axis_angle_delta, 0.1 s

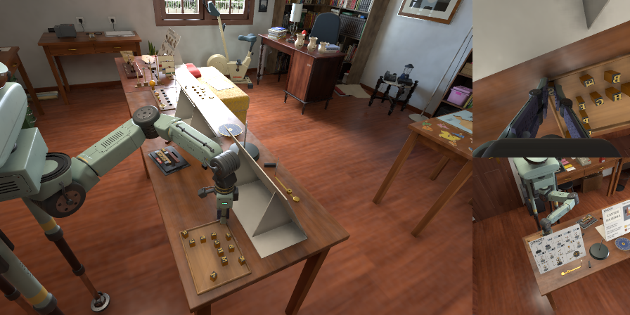R 698 -158 38, 0 -1 -100, -34 -94 1, 10. Base. Camera 457 -680 746, 37 71 -60, 90 -42 6

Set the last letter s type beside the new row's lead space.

position: 0.0 0.0 0.8; gripper: 0.8
base: 0.0 0.0 0.0
